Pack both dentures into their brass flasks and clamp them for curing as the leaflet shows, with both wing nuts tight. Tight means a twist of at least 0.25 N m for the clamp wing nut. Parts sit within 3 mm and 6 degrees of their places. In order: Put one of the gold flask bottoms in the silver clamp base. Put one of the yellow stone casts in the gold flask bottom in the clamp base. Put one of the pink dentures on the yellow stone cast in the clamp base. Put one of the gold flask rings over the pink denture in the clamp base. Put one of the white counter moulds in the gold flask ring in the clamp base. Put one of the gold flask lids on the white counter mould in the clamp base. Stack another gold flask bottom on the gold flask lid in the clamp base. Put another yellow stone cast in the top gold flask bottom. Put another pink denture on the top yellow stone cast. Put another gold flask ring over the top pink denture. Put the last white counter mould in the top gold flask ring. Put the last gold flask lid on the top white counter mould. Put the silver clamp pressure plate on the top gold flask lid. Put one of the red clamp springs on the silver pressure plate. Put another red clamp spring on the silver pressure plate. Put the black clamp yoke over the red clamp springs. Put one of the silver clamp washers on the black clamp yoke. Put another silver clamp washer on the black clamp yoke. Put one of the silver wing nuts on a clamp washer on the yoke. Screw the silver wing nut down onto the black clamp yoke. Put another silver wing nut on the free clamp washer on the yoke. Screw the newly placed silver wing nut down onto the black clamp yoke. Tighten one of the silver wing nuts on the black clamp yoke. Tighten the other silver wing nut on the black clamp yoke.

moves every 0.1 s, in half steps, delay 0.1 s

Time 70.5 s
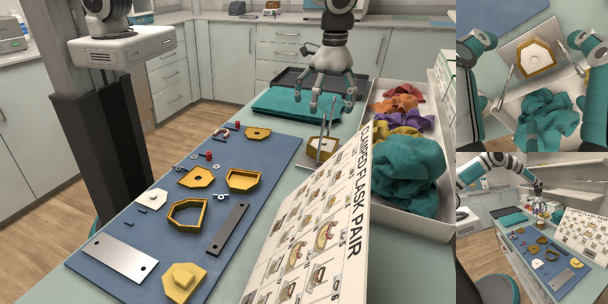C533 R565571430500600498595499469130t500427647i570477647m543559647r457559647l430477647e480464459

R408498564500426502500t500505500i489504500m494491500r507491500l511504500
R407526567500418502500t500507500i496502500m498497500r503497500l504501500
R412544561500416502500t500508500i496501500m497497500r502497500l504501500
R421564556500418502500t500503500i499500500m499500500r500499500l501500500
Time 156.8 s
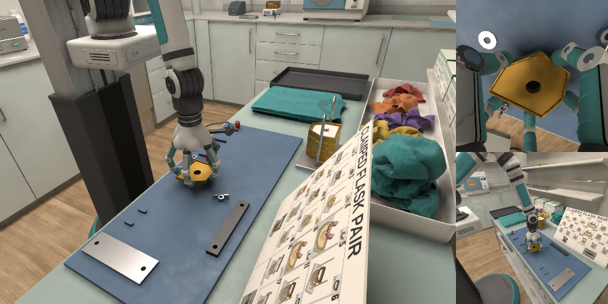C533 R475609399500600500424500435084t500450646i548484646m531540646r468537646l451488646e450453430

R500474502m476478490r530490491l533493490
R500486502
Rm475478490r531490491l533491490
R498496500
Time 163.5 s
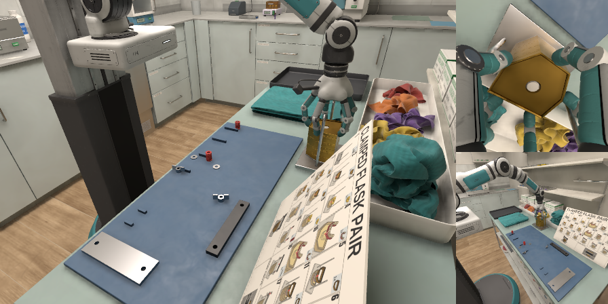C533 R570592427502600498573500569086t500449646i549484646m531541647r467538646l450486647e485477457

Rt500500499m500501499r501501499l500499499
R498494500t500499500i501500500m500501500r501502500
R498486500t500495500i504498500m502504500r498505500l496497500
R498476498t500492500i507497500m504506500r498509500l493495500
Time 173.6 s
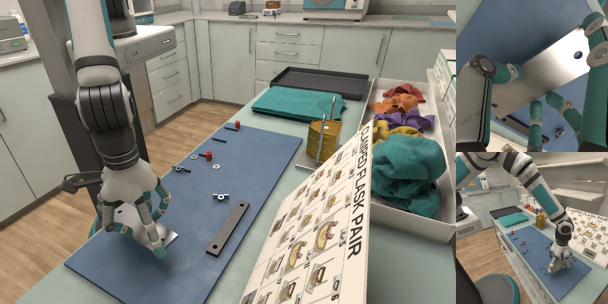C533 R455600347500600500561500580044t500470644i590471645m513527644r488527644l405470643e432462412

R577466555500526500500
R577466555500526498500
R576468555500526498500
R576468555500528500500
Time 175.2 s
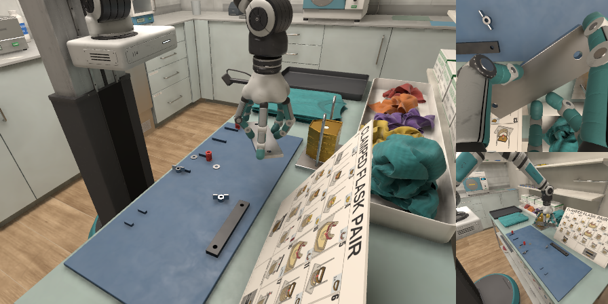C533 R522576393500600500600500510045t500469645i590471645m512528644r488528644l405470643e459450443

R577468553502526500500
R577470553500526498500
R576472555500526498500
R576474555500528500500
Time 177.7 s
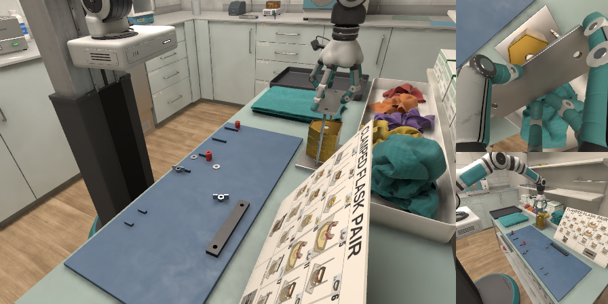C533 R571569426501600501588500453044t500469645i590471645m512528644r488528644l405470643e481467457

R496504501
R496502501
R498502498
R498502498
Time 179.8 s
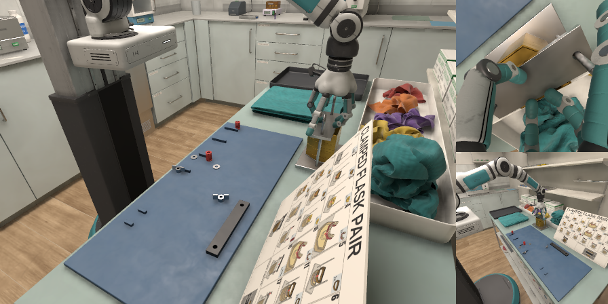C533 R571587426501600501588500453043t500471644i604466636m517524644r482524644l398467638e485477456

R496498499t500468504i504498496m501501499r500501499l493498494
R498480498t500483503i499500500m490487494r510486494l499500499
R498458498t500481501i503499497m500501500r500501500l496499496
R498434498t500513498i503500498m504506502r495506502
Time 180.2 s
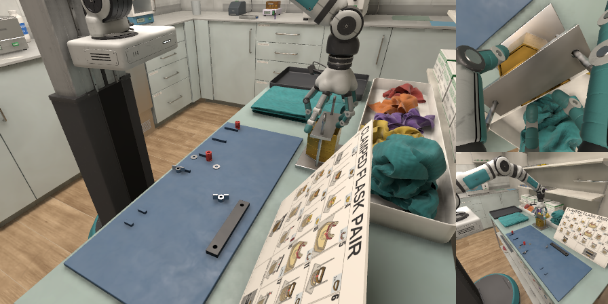C533 R571585426501600501588500453065t500442649i607465634m519526643r481526643l390464632e485476456

R496420501i503499498l497499497
R498432500498500502500i504499496
R498456500
R498480498m501501500
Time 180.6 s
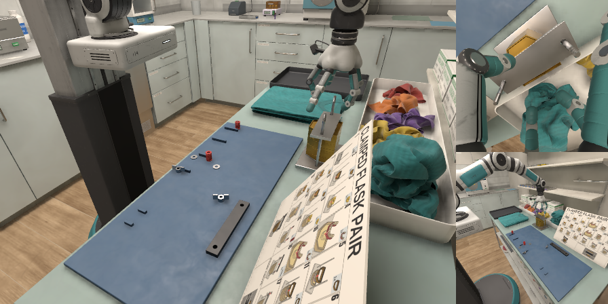C533 R571571426500600500588500453071t500455647i610464632m525535647r474535646l388463629e482469457

Ri504499496
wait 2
Ri502499498r500501500
Rt500494502i498500501m504506502r496506502l503501503
Rt500480504i490503508m513518504r488518504l512504510
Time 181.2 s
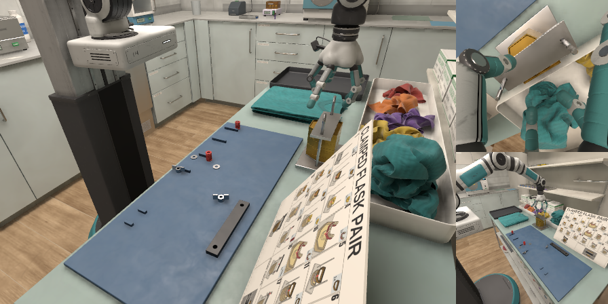C533 R571570426500600500588500453072t500456647i610464632m526535647r474535647l388464629e482468457

Rt500466502i482506512m522530502r479529502l521507515
Rt500462498i480507511m523531498r477531498l524508514
Rt500474496m516522496r484522496l518506509
Rt500485496
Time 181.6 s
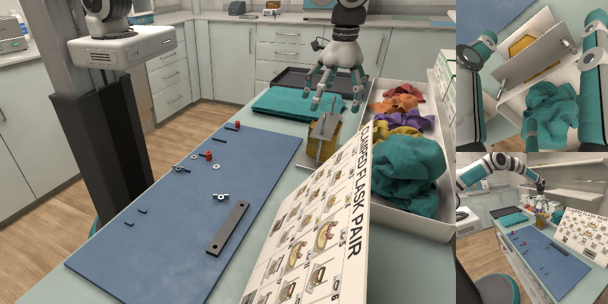C533 R571570426499600500588500453146t500419649i590471646m548566649r453565649l409470644e482468457

hold
Rt500497499
Rt500499500r499501500
R496496501t500506500i498500500m499499500r501499500l503501500
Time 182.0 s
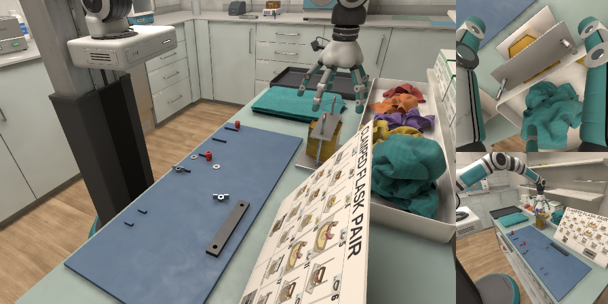C533 R571570426499600500588500453158t500409646i586472647m553572647r448572647l414472646e482468457

R491496504t500510500i495501500m497496500r503496500l506502500
R485498507t500512500i492502500m495494500r505493500l509503500
R481498508t500510500i490503500m494492500r506491500l510503500
R477498508t500508500i490504500m494492500r506491500l510503500
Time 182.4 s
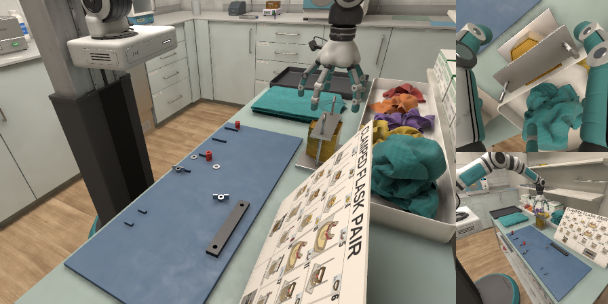C533 R569570427500600500588500453147t500420647i579474647m549567647r451567647l422475646e481466458

R465500511500498500500t500506500i490504500m494491500r506491500l510503500
R454504515500496500500t500504500i490504500m494492499r507491500l510503500
R446504516500496500500t500504500i489503500m494492499r507491500l511504500
R442504517500496500500t500505500i489503500m494491500r507491500l511504500
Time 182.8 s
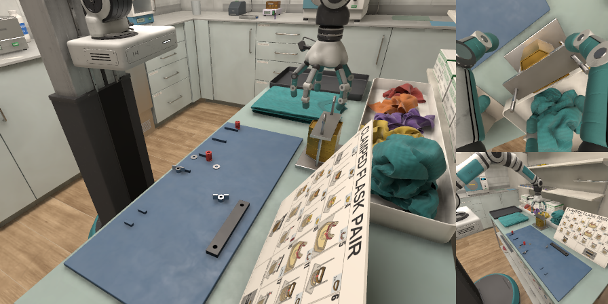C533 R561570430500600500589500455125t500428647i567479647m541557647r459556647l434479646e477460459

R423514513502494500500t500507500i489503500m494491500r506491500l512504500
R403526506502494500500t500508500i489504500m493490500r507491500l512504500
R394534498500494500500t500508500i489504500m493490500r507491500l512504500
R395538493500494500500t500509500i489504500m493490500r507491500l511503500
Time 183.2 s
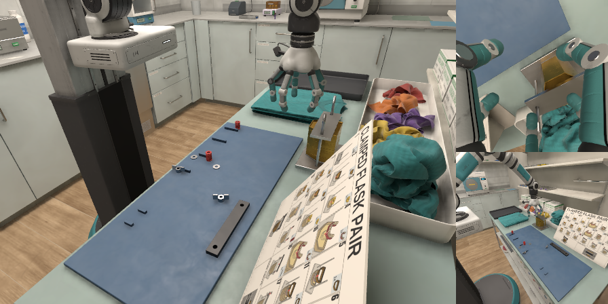C533 R544575432500600500591500458102t500436647i554482647m534546647r467546647l448483646e470450461

R396540489500494502500t500509500i489504500m493491500r507490500l511503500
R398542487500492502500t500509500i488504500m493490500r507490500l511503500
R397542485500492500500t500509500i488504500m493490500r507490500l511504500
R395540485500494500500t500510500i488504500m493490500r507490500l511504500
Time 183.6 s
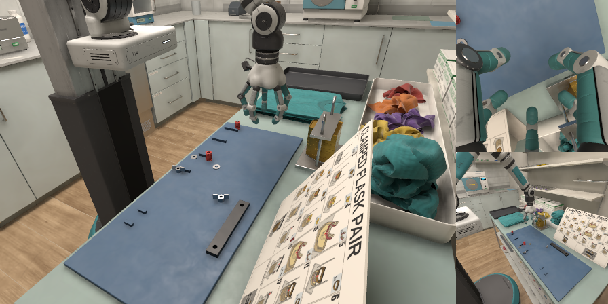C533 R522584430500600500593500464077t500447647i541487647m526536647r475535647l460487647e463444458

R396540487500494502500t500511500i488503500m493490500r507490500l511504500
R398542487500494500500t500511500i488503500m493490500r507490500l511504500
R402540486500494500500t500511500i494502500m493491500r504495500l505501500
R406538487498494500500t500511500i494502500m497496500r504495500l505501500
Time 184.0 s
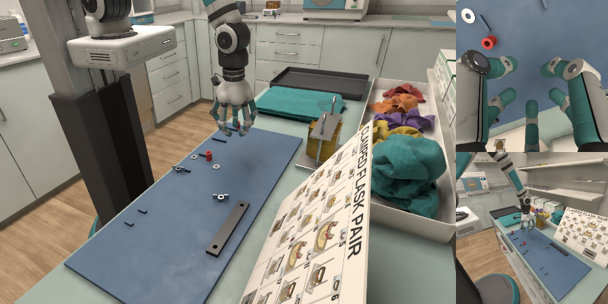C533 R500593427501600500595500468050t500460647i528491647m518524647r483524647l472491647e458442454

R419532491498494502500t500512500m497496500l504501500
R433526492500496502500t500509500i498501500m499499500r501498500l501501500
R452518495500498500500t500508497i487504494m492489495r508489494l512504495
R469512496500498500500t500501500i499501500m499499500r501499500l501501500
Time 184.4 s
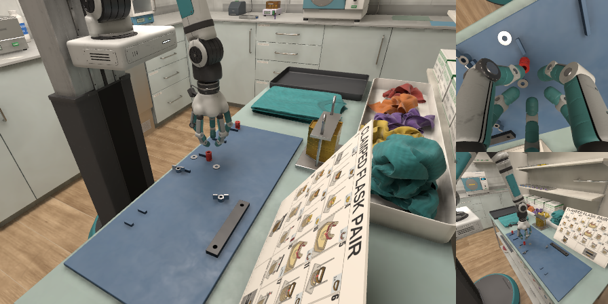C533 R484600425500600500596500471035t500473647i524492647m515520647r485520647l476492647e455442448

R484504499t500502500
Rt500507498i493502497m496494497r504494497l507502497
Rt500500501i502499501m502502501r498502501l498499501
Rt500501499i499500499m500500499r500500499l501500499
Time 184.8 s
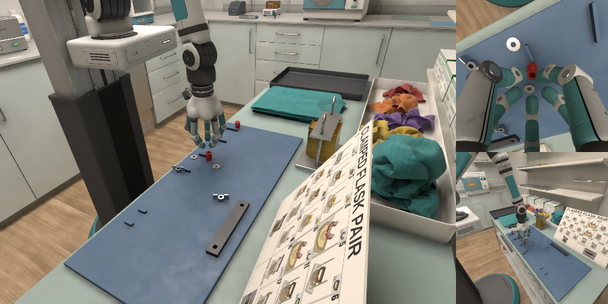C533 R481601425500600500596500472023t500478645i518494645m511515645r489515645l482494645e454443446

Rt500498501i506498502m504505502r496505502l495498502
hold
R500500500t500499501
hold
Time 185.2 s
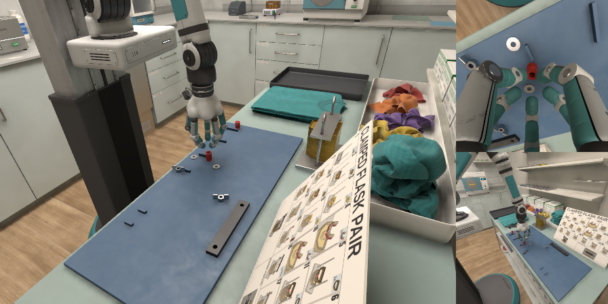C533 R482601425500600500596500472030t500476646i522493646m514518646r486519646l478493646e454443447

hold
hold
R498510500500484500500
R498524500500472500500
R498538500500480500500
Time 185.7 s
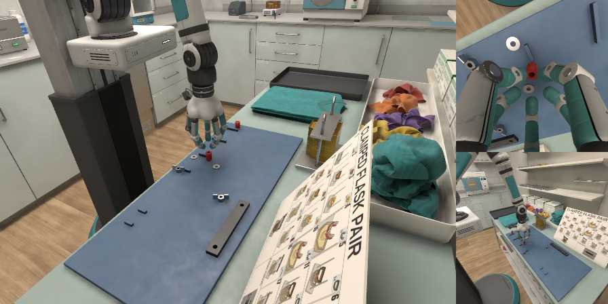C533 R482602425500600500597500477032t500476647i522493646m514519646r486519646l478493646e455444446

R498546500
R498538500500498498500
R498524500t500502500i499500500m499499500r501499500l501500500
R498510500t500505500i496501500m497496500r503496500l504501500
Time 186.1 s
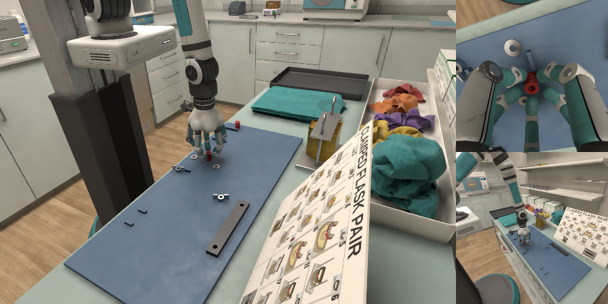C533 R482611425500600500599500486032t500476647i523493646m514519646r486519646l478493646e460450442

R498504500t500508500i492502500m495494500r505494500l507503500
Rt500505500i491503500m497496500r503496500
Rt500505500i496502500m497496500r503496500l504502500
Rt500504500i496502500m497496500r503496500l504501500
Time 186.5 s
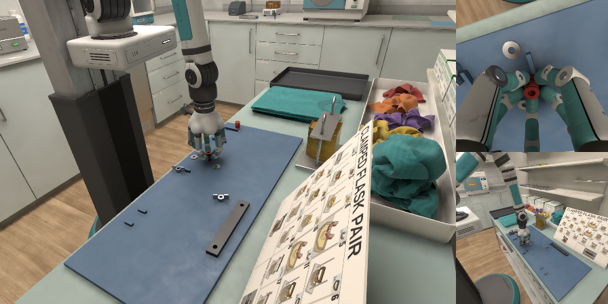C533 R482613425500600500599500486020t500482647i517494647m511515647r489515647l483495646e460452441

Rt500510495i487504492m491488492r509488492l513504492
Rt500519488i474508481m484478481r516478481l525508482
Rt500521485i472509477m483477477r517476477l527509478
Rt500518488i476509482m486480482r514479482l524508482
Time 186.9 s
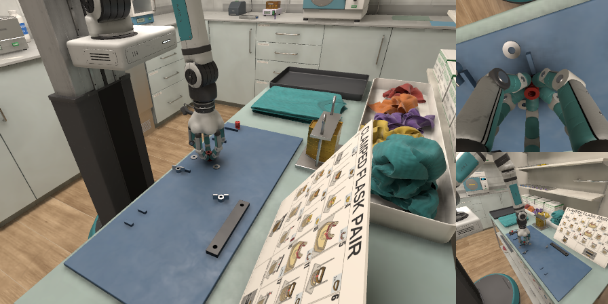C533 R482613425500600500599500486014t500485646i513495646m508512646r492513646l486496646e460452441

Ri478509483m487481484l524507482
Rt500519487i475510481m485479482r515476480l527508480
Rt500521485i473511478m484477479r516474477l529508477
Rt500522485i472511477m483476478r516473476l530508476
Rt500522484i471512476m483475477r516472475l531509475
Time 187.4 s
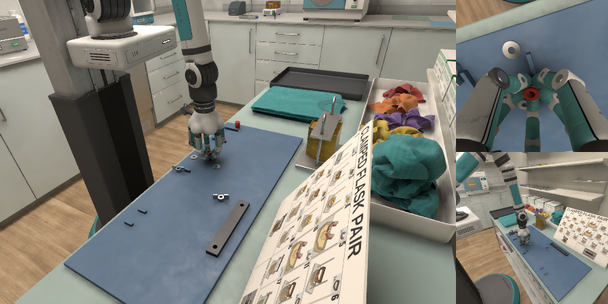C533 R482613425500600500599500486012t500486645i512495645m508511645r492513645l486496645e460452441

R498494500t500523483i470512474m482474475r517471473l532509473
R498488500t500524483l533509473
R498480500i470513473m482473474r517470472l533509472
R498472500t500524482i469513472m481473473r518470471l534509471
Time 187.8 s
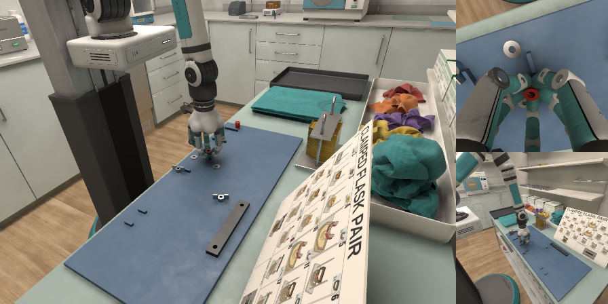C533 R482611425500600500599500486012t500486645i512495645m508511645r492513645l486496645e460451442

R498466500
R498466500
R500472500t500525482m481472473r517469471
R500478500i469514472m481472472r518468470l535509470
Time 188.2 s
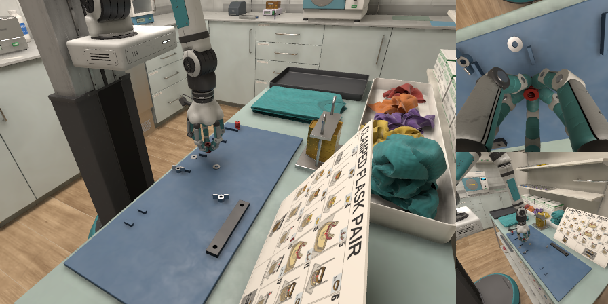C533 R482604425500600500599500486012t500486645i512495645m508511645r492513645l486496645e456446445

R498488500t500525481r518468469l535509469
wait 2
Rm481471472
R500498500
R513492502
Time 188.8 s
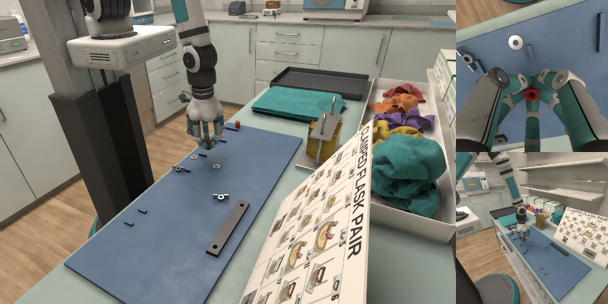C533 R482603425500600500599500486012t500486645i512495645m508511645r492512645l486496645e455444446

R529486505i468514471m481471471r517467468
R557476512500498500500
R580466515
R599458518500498500500t500526481l536510468
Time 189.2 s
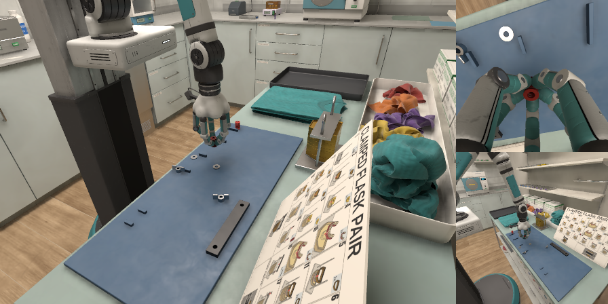C533 R489600426500600500599500486012t500486645i512495645m508511645r492512645l486496645e456443449

R608454520500498500500
R610454522500498500500
R610454520500496500500
R610454520
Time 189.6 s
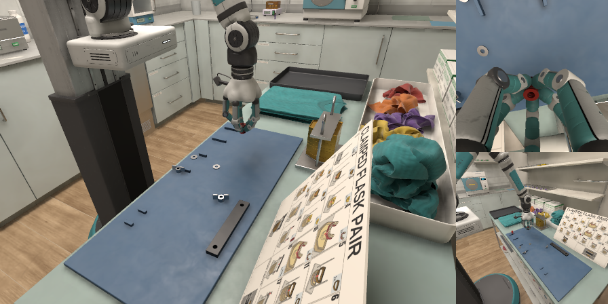C533 R511591430500600500599500488012t500486645i512495645m508511645r492512645l486496645e461443456

R610454520500498500500
R609454518500498500500i469514472m482471472r517467468
R609454518
R610454520500498498500
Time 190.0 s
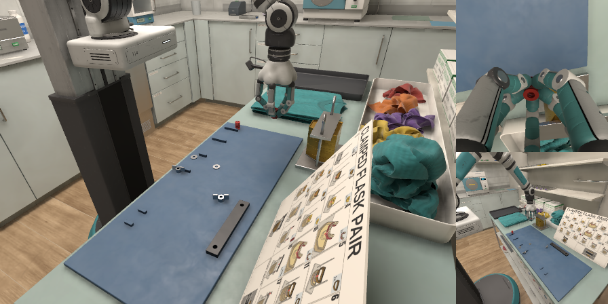C533 R536581434499600499599501490012t500486645i512495645m508511645r492512645l486496645e468448461

R610454520500496498500
R607454518500496500500
R605456519i469515472r516466468
R595466517
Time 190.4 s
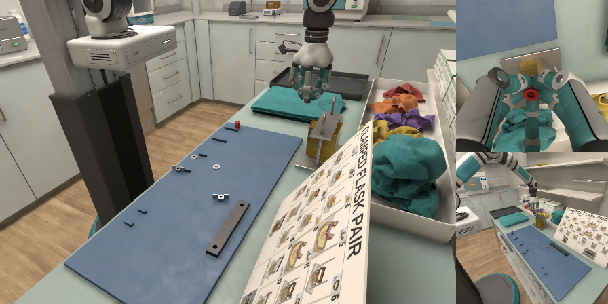C533 R560571439498600499600502492012t500486645i512495645m508511645r492512645l486496645e476456464

R576478512500498498500
R548492507
R525504503
R508506500
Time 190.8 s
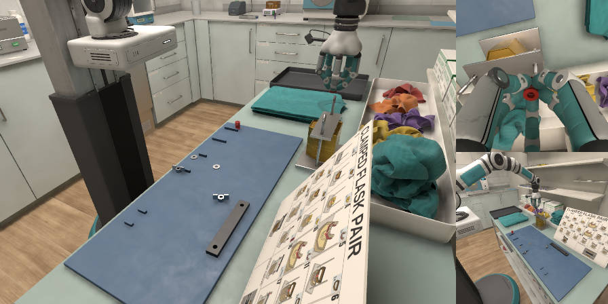C533 R577567442498600499600502493012t500486645i512495645m508511645r492512645l486495645e484469465

hold
Ri470515473m483471473r515466468l535511468
hold
R498498498
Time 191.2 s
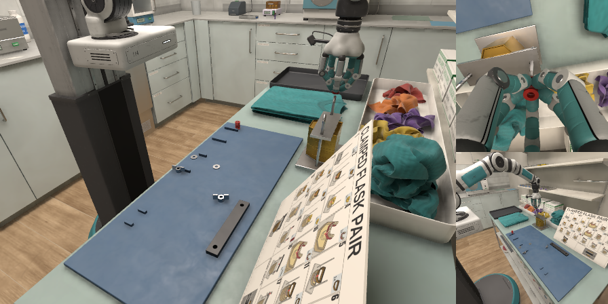C533 R578568442499600499600501493012t500486645i512495645m508511645r492512645l486495645e485471465

hold
R498500498
R498502498
R498504498
R498506498
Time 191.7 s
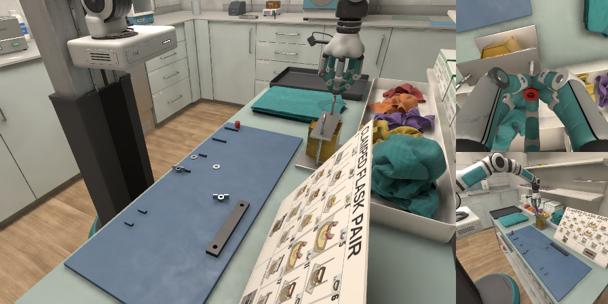C533 R578569442499600499600501493012t500486645i512495645m508511645r492512645l486495645e485471465

R498506500
R498506500500500502500
R498506498
R498506498
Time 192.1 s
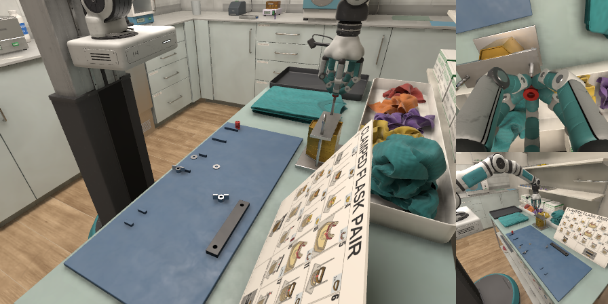C533 R578570442498600499600502493012t500486645i512495645m508511645r492512645l486495645e486472465

R496504499m484471473r515465467l536511467
hold
R498498498
hold
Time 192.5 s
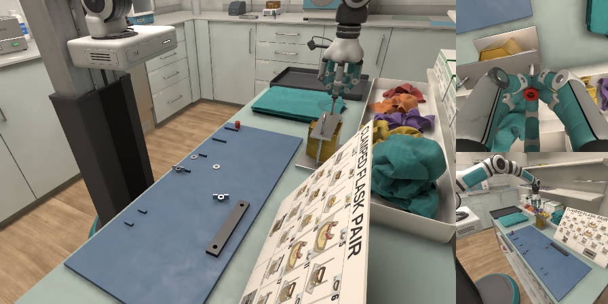C533 R578571442498600499600502493012t500486645i512495645m508511645r491512645l486495645e486473465

hold
R498510500
R498522500
R498534498
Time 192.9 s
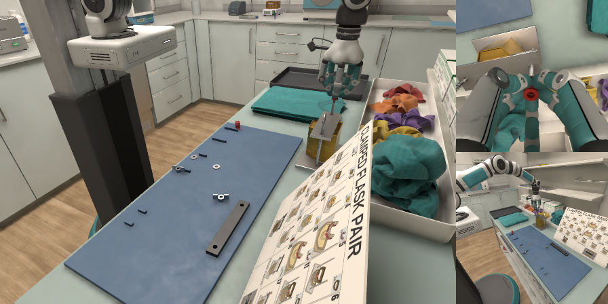C533 R578573442498600499600502493012t500486645i512495645m508511644r491512645l486495645e486474465

R498538498t499526481i471515474m484471474l536512467
R496540499
R498534500500500498500
R498524500
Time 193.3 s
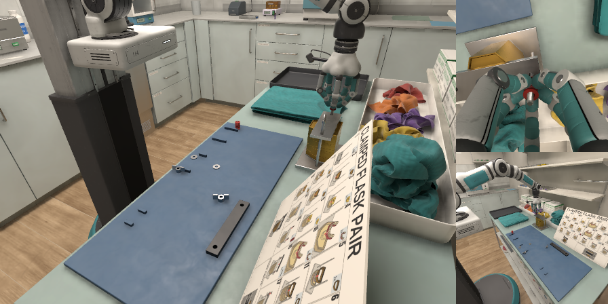C533 R578582442498600499600502493012t500486645i512495645m508511645r491512645l486495645e488478464

R498516498t499520486i476511482m487478482r515472475l529510477
R498506498t500507496i492505495m496491495r504489494l511504494
R498502500t500499500i500501500m500500501r499500500l500500501
Ri501500500m500501500r499500500l499500500
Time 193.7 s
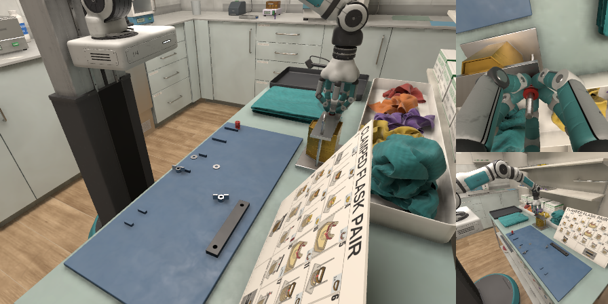C533 R578585442498600499600502493013t500485645i513495645m508511645r491512645l485495646e489480464

Rt500500499m500501499r500500499
Rt500500499i501500499m501500499r500500499l500500499
R496496499t500498499i502500499m502502499r498502499l499500498
R496482499i503500500m502502500r498502500l499500499
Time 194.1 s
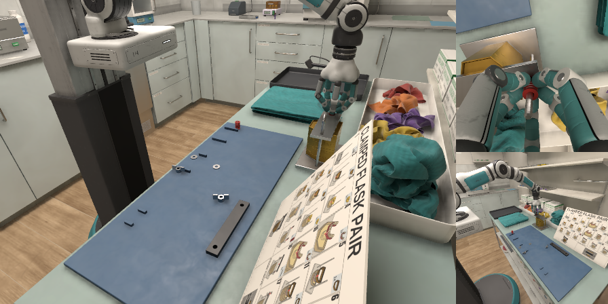C533 R578585442498600499600502493017t500483645i514494645m509513645r490514645l483494646e489480464

R498464498t500498500i502500500m502502500l499500499
R498442498502500498500t500499500m501501500
R496432499i502500500m501501500l499500500
R498440498502500498500t500499501i503499501m501502501r499501501l498499501
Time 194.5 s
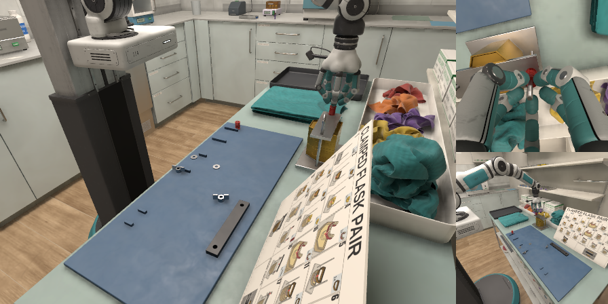C533 R578576442499600499600501493021t500481645i517494645m510515645r489516645l482494645e487476465

R498462498t500498501i503499501m502502501r499502501
R498482498i503499502m502502502
Rt500498501l499499501
Rm501501501
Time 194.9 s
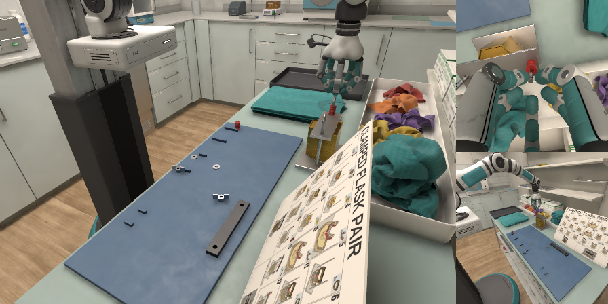C533 R578570442500600500600500493025t500479646i520493646m512517646r488517646l480494646e485471465

Ri501500500l499500501
Rr499501500
hold
R496498499
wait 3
R481498506502496500500
R462498515502494500500
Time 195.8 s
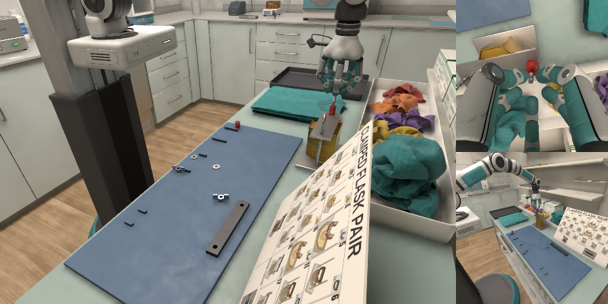C533 R578570442500600500600500493028t500478646i521493647m513517647r487518646l479493647e485471465

R435502531500490500500
R412510543500486500500
R396522550500482500500
R388536554500482500500
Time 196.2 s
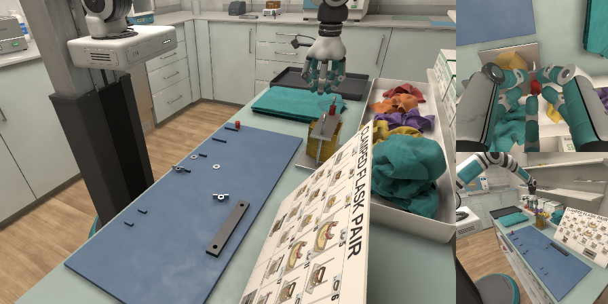C533 R566571448500600500600500500028t500478646i521493647m513517647r487518646l479493647e478458468

R388548552500482500500
R389554549500480502500
R391556549500480502500
R391558547500482500500
